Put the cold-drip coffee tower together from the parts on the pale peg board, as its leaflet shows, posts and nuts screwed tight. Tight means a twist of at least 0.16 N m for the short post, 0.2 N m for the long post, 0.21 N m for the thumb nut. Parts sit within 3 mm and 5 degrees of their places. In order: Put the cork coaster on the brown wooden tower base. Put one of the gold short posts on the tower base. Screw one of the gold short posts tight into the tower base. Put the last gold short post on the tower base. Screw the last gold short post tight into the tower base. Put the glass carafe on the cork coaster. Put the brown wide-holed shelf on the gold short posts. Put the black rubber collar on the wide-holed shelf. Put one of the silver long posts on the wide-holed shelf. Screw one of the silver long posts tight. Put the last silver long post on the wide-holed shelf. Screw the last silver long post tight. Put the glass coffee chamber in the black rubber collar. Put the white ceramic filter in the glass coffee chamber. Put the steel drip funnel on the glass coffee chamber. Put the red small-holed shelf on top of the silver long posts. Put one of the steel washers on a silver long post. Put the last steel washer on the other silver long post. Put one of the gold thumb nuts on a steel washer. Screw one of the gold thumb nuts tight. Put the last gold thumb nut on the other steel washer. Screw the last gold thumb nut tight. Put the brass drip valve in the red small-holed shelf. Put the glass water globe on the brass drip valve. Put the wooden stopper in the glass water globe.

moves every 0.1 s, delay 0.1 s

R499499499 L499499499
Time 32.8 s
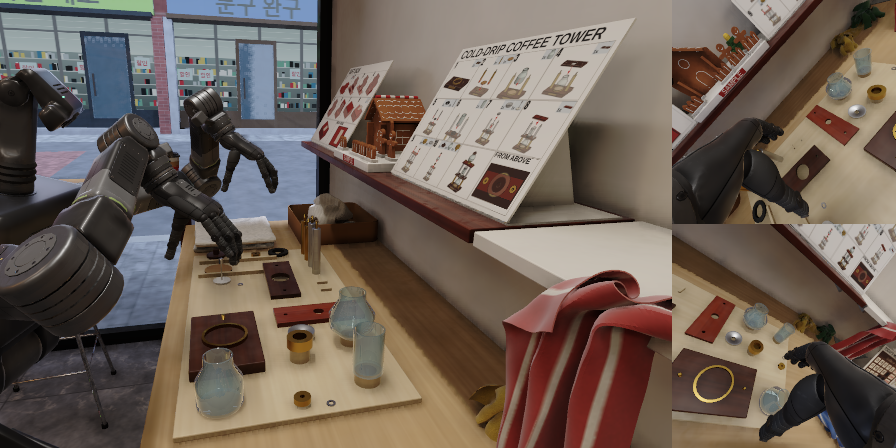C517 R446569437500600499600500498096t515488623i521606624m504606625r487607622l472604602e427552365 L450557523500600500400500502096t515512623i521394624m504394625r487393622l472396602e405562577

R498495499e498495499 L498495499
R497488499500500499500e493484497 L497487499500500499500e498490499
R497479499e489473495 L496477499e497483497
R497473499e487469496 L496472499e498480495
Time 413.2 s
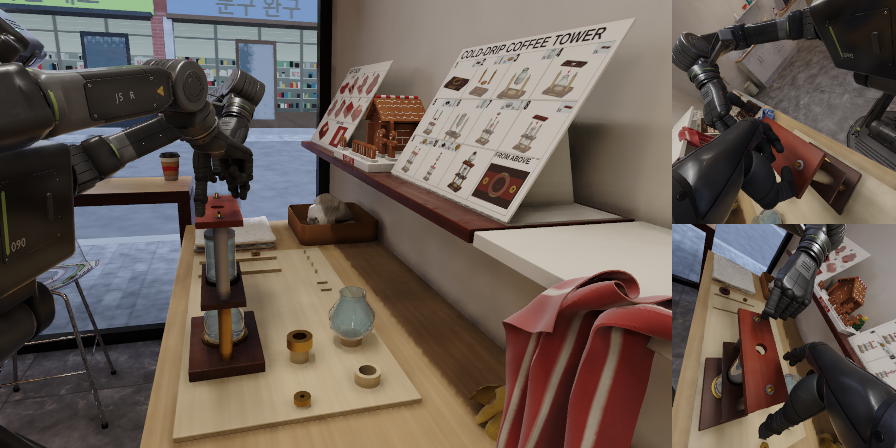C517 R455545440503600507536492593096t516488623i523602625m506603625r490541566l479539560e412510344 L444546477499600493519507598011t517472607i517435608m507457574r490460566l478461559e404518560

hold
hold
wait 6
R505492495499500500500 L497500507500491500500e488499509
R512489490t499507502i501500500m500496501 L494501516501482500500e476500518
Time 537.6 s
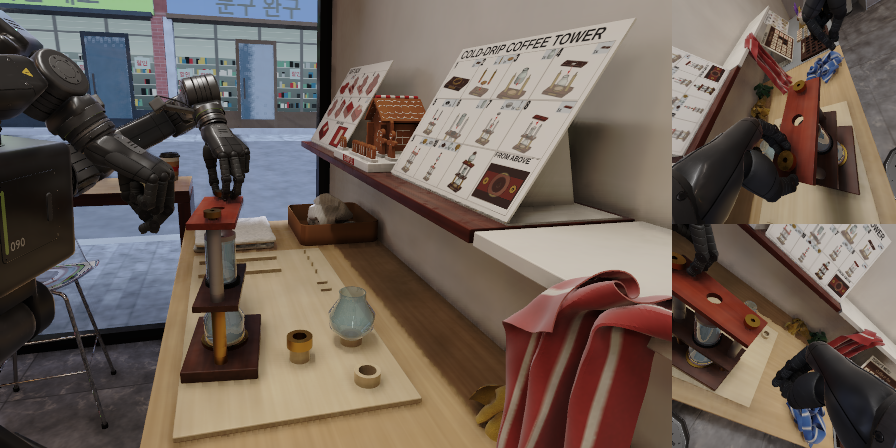C517 R436549408500600499599500515000t515552619i524548625m505539618r490543556l478541551e392507328 L445550477500600500422500562038t515480624i524427625m506427625r490459564l479461558e397512563

L500499500500447500500l500500501
L500499499500445500500r500501501e511459461
L500499499500441500500t500496500i500504500m500504500
L500499500501440500500e515462445
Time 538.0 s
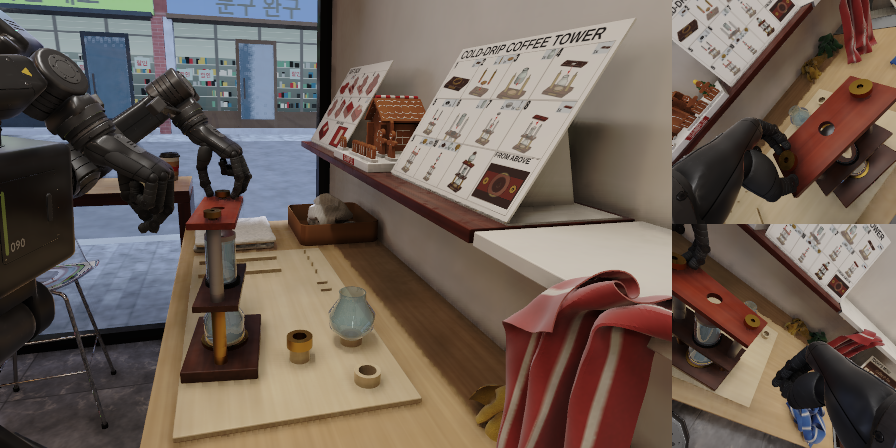C517 R436548408501600499599500515000t515552619i524548625m505539618r490543556l478541551e392507328 L446550477500600500401500488037t515479624i524427625m506427625r490460566l479461560e401496548

L499499500501440500500t500496500i500504500m500504500
L499499500501439500500t500497500i500504500m500504500e514477444
L499499500501450500500t500502500i500504500m500504500e508482454
L499499500501468501500i500504500m500504500e499485469
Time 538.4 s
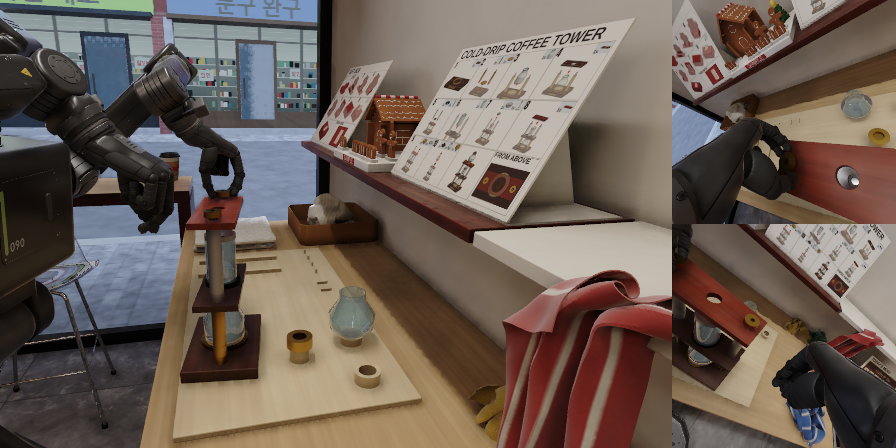C517 R436549408500600499599500515000t515552619i524548625m505539618r490543556l478541551e392507328 L446550477501600500445501416028t514476624i524433625m506433625r490460566l479461560e405485527

L498499501500489501500i500504500m500504500
L498500501500508500500i500504500m500504500
L499500501500529500500t501499500i499500500m501500500e492502522
L499500501500547501500t501494499i499502499m500501499r500500499l500500499
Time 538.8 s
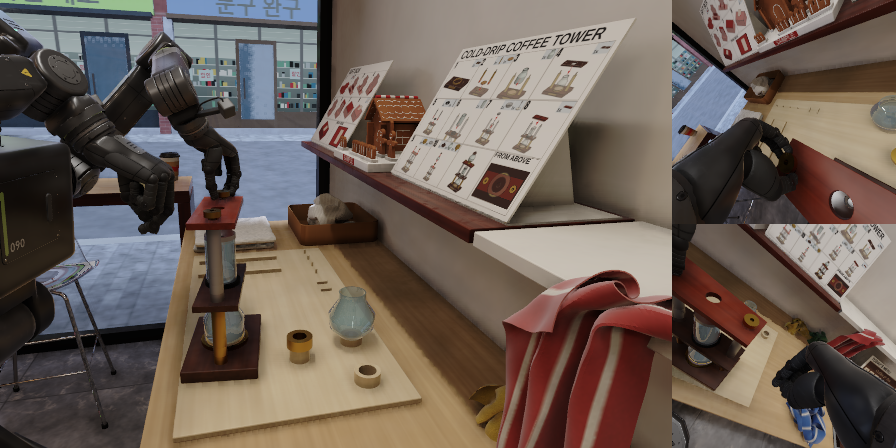C517 R436549408500600499599500515000t515552619i524548625m505539618r490543556l478541551e392507328 L446550477501600501451501413026t515478624i524436626m506437625r490460566l479461560e403484527

L499499500500557501500t501490498i499504498m500503498r500500497l501500497
L499499500499560500500t501489498i499505498m500505498
L499499500499560500500i499506498r500500497l501499497
L499498500500559500500t500492499i499507499r500500497l501500497
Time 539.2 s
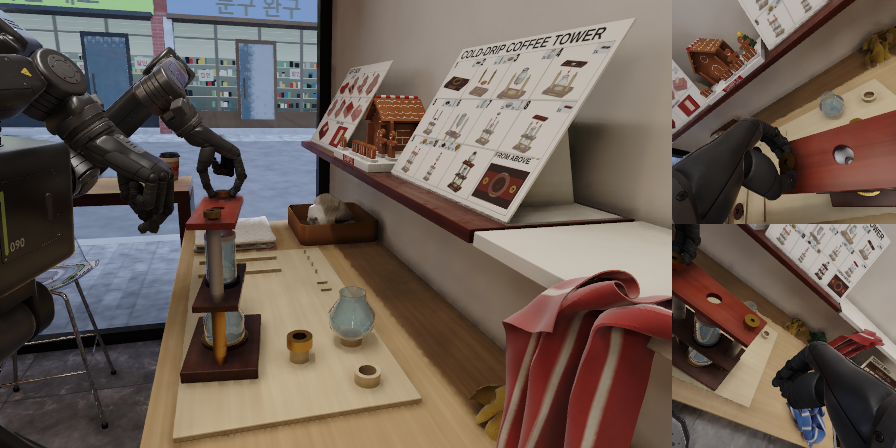C517 R436549408500600499599500515000t515552619i524548625m505539618r490543556l478541551e392507328 L446550477500600500403500477023t516474624i523435625m506437625r490460563l479461557e399496550

L499498499500556499500r500500497l500500498e489540540
L498499499500552500500r500500497l500500498
L498499499500551500500r500499497l500500498
L497499499499551501500e506534513
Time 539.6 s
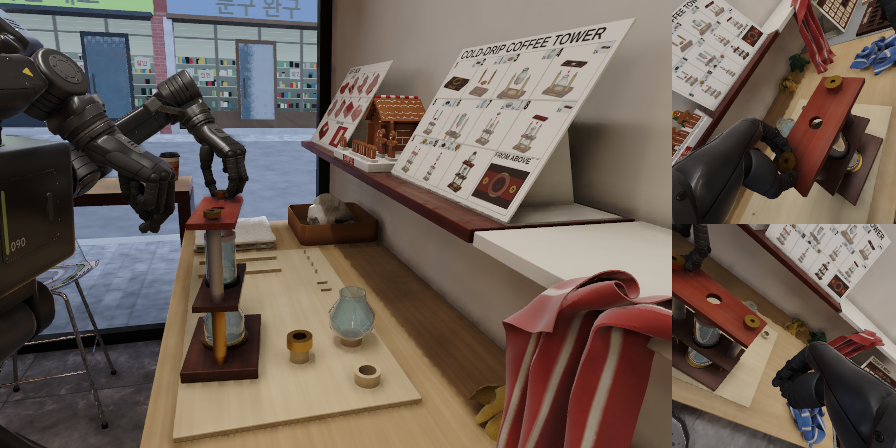C517 R436549408500600499599500515000t515552619i524548625m505539618r490543556l478541551e392507328 L446550477501600501416500555023t516474624i523435626m507436625r490460559l479460554e396512564

L497499500499550501500r500499498l500499498
L497500500500552501500
L497499500500555501500
L497499501500556501500i499508497r499499499l500499499
